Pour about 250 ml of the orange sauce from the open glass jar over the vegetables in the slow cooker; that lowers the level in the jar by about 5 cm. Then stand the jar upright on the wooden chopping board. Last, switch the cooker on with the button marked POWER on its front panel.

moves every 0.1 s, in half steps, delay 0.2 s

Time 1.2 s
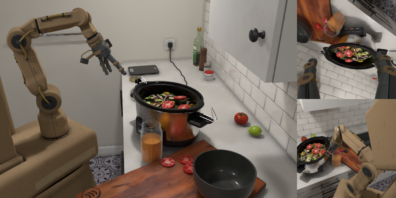C525 R468588502550587507447524582106t500437622i510562623m490562623e390549482

R550526487515516475500
R550526487518516475500
R552524486520518474500
R552524483518520475500
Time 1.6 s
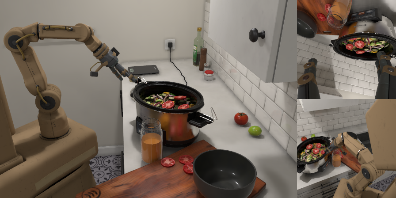C525 R479593499566574510462522590106t500437622i510562623m490562623e389549484

R552524480518520475500
R551526478518520478500
R551528478518522478500
R550528481518520478500
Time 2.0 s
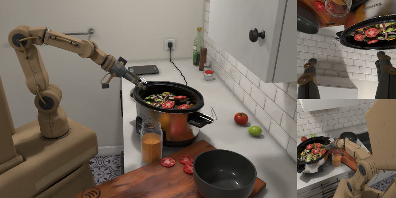C525 R490598495580560509480513597106t500437622i510562623m490562623e395548486

R552530486518516481500
R549532485518512481500
R546530485517508480500
R539528481514500479500
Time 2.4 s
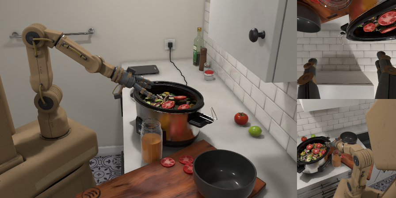C525 R501604492589546505494500600106t500437622i510562623m490562623e407548487

R529526476512492481500
R514526471512484484500
R499528469512478486500
R479532468512472492500
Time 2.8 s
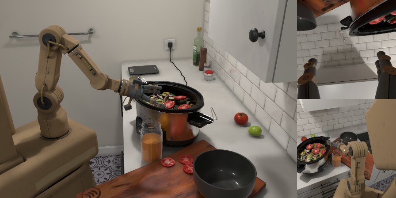C525 R507609487593534512490492599106t500437622i510562623m490562623e418549485

R459536470511468498500
R442544472510466502500
R433550477508466503500
R433554480504468504500
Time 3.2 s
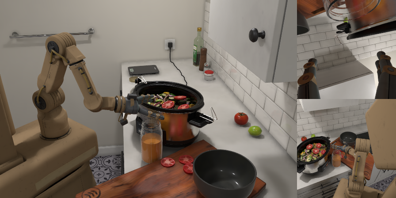C525 R498618480588527538466483592106t500436622i510563623m490563623e428555471

R440560482500472503500
R453566484492476500500
R465570483483478496500
R481574485476480495500
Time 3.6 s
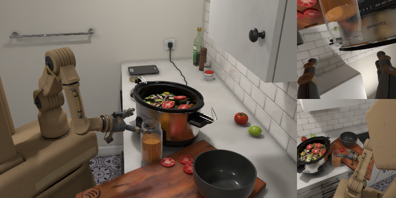C525 R484630476578527556447482583106t500436622i510563623m490563623e430564456

R495574486472482493500
R502554490478488496500
R503524497489494499500
R503504500
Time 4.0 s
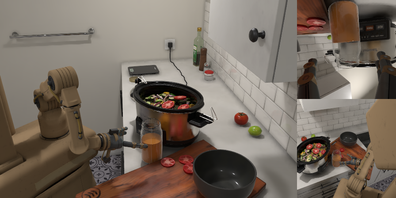C525 R481645472572533561436499577106t500436622i510563623m490563623e433574448

hold
hold
hold
hold
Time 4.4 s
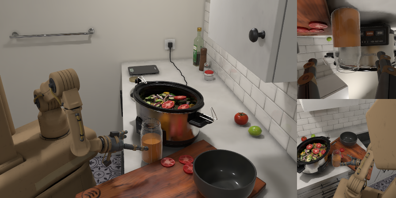C525 R481645472572534561435500576106t500436622i510563623m490563623e433574448

R503500503
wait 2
R506502503
R519508515t500505500i500495500m500495500
R534516529
R545522540
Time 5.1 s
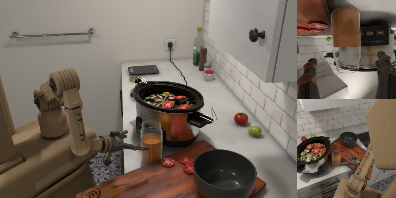C525 R482646473572534561435500576106t500437622i510562623m490562623e435575449

R552524545t500503501i500498501m500498501
R552524545t500511503i500492502m500492502
R549524542t500504500i500496500m500496500
R538518533i500498499m500498499
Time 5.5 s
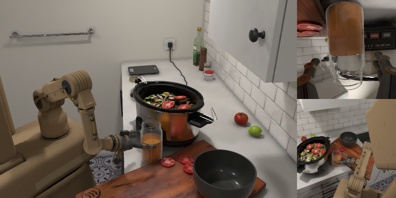C525 R492651482571534561435499576101t500442623i510557624m490557624e445580455

R527512524t500499498i500500499m500500499
R515508513t500501499i500498499m500498499
Rt500502499i500497499m500497499
Rt500504500i500496500m500496500
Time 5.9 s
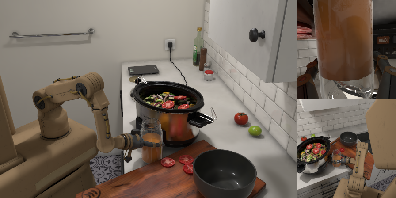C525 R499654488572534561435499576092t500447623i510553624m490553624e450583459

Rt500504500i500496500m500496500
Ri500495500m500495500
Rt500502500
Rt500502500i500495500m500495500
Rt500498500i500495500m500495500
Ri500501500m500495500
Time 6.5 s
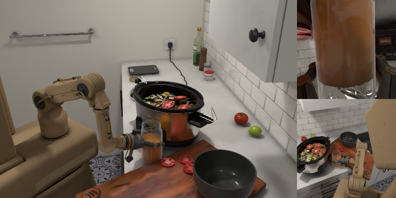C525 R499654488572534561435500576080t500450622i510545623m490543623e450583459

R501500501i500501500m500495500
Rt500508500i500495500
Rt500521500i500485500m500488500
Rt500531498i500477499m500480499
Rt500531497i500476499m500476498
Rt500530496i500474498m500475497
hold
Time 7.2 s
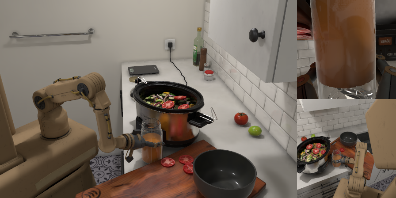C525 R500654488572534561435499576074t500455622i510544623m490542623e450583460

R499498501
R499484499m500475497
R496464496
R496438493
R495416491
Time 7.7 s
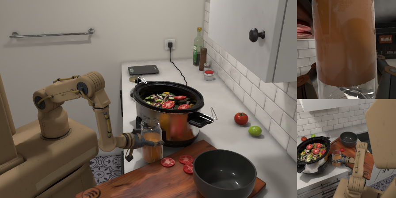C525 R500652488572534561435499576073t500455622i510544623m490542623e449582460

R496406493
R496406493
R497420494499500499500
R499440496
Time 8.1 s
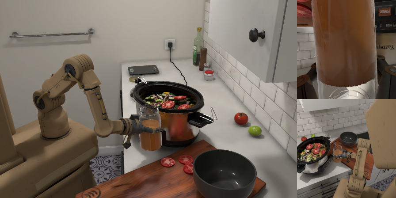C525 R498632486572535561436499577073t500455622i510544623m490542623e438564464

R500466500
hold
hold
hold
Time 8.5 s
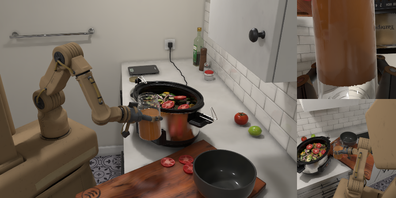C525 R498624485572535560436500577073t500455622i510544623m490542623e433560467

R513482502497502497500
R527464503493504493500
R542446505488506489500
R555430504485510487500
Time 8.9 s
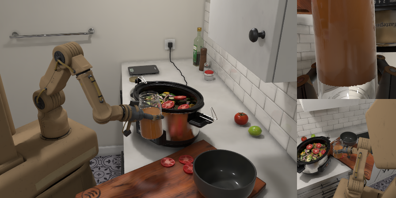C525 R501621485574534559437503577073t500455622i510544623m490542623e433558469

R563422507484510485500
R567420512481510482500
R573428518480512481500
R577442528477514480500
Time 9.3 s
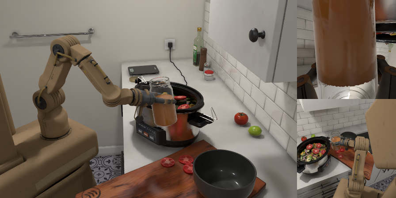C525 R513607486580532551442517580073t500456622i510544623m490542623e430555474

R580458541476516479500t500531496i500473498m500474497
R580474549476516479500
R570486550474512480500
R553494546471510480500
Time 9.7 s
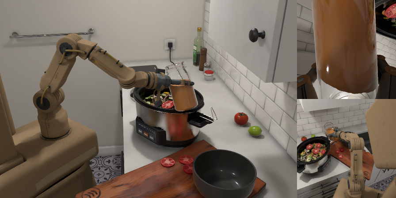C525 R531596493589527537455539580073t500456622i510544623m490542623e433556480

R526502538471506480500
R504508529470504482500
R492510521468502480500
R486514518468500480500
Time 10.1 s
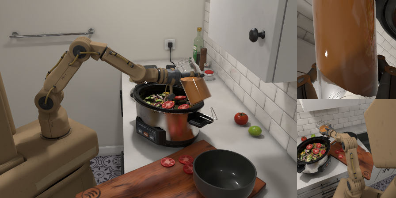C525 R541597503595519525468563571073t500456622i510544623m490542623e440560488

R488514516468500480500
R489514515470500482500
R488514516468500483500
R488514516468500483500
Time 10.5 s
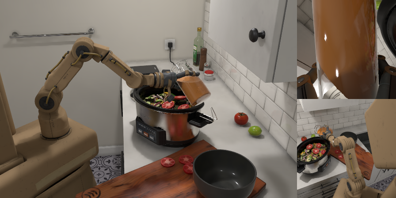C525 R538599506597511522478580556072t500457622i510545623m490542623e441561490

R489514515471498483500
R491512514475498485500
R492510510482500489500
R494506508488500492500
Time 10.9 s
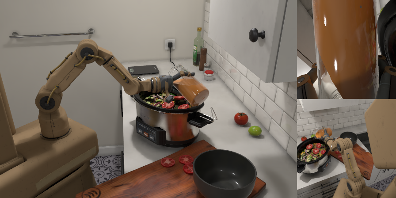C525 R536603510598503521490592537072t500457622i510545623m490542623e443563492

R495504507489500494500
R494504505489500494500
R494504505489500494500
R495504507489500494500
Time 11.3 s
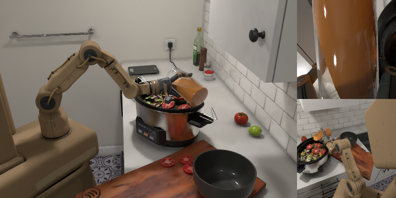C525 R535605511598498520496596528072t500457622i510545623m490542623e445566494

R495502507490500495500
R495498507489498494500
R496496504489498494500
R496496504489500494500
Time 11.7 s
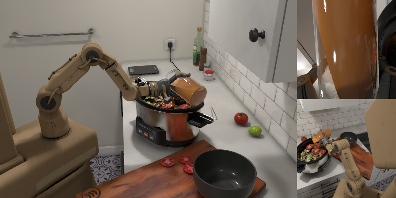C525 R534606513598495521500598521072t500457622i510545623m490542623e446567495

R494496505490500492500
R495498507489500494500
R495498507490500495500
R495496507490500495500
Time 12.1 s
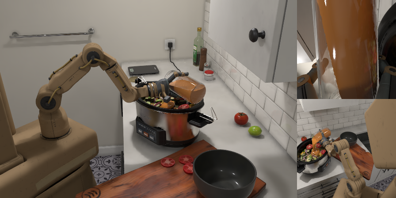C525 R533606514597492522506599513072t500457622i510545623m490542623e447568495

R495494507489500494500
R494492505489500494500
R497494503
hold
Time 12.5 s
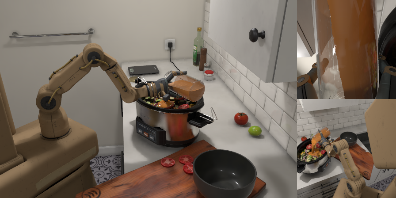C525 R532605516597489522510599507072t500457622i510545623m490542623e447568496

hold
hold
hold
hold
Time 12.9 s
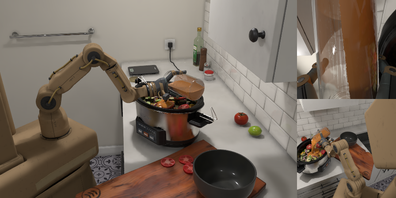C525 R532605516597489522510599505072t500457622i510545623m490542623e447568496

hold
hold
hold
R499498499500500500500
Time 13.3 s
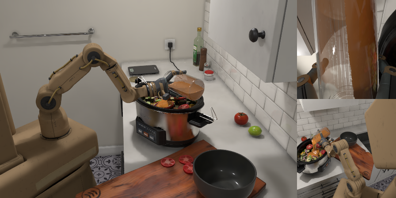C525 R532605516597489522510599505072t500457622i510545623m490542623e447568496

R505500493508500506500
R509502486519500512500
R509500483526500517500
R511494482527500518500
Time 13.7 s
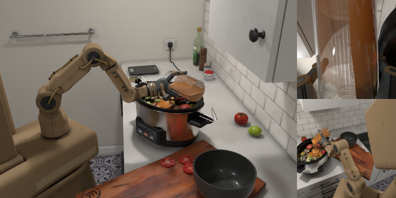C525 R533605515597491522507599510072t500457622i510545623m490542623e447568496

R511484479529500520500
R511478479532500520500
R511474479532502520500
R511474482529502520500
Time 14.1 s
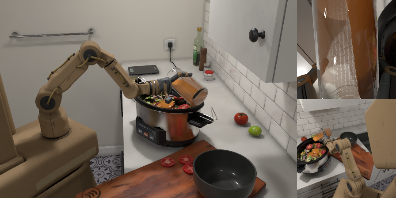C525 R536604510598501521491593535072t500457622i510545623m490542623e444564493

R509478483529500520500
R511480482530500518500
R511482482530500518500
R509484483527500518500
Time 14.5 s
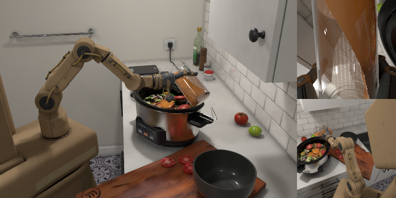C525 R538600507597510522479582554072t500457622i510545623m490542623e441561491

R505490490516502512500
hold
hold
hold
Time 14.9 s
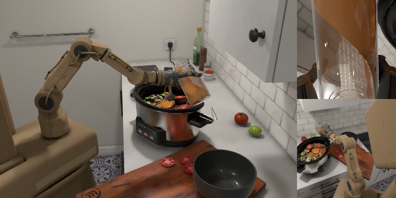C525 R540598504596517524471569567072t500457622i510545623m490542623e440560488

hold
hold
R496498501
hold
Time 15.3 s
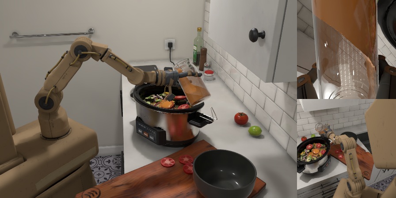C525 R540598504596517523471569566072t500457622i510545623m490542623e440560488

R499496501
hold
hold
hold
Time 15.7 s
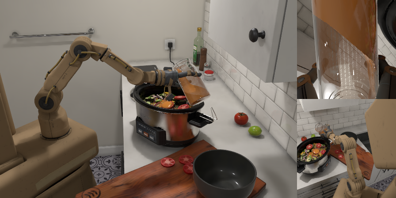C525 R539597504596517523471569566072t500457622i510545623m490542623e440560488

hold
hold
hold
hold
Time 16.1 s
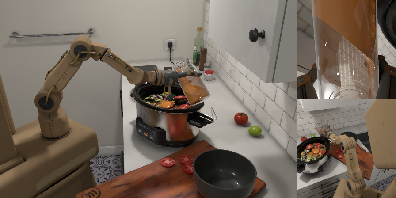C525 R539597504596517524471569566072t500457622i510545623m490542623e440560488

R491494484506502503500
R483490464511506506500
R474486445516510512500
R467486430522514515500
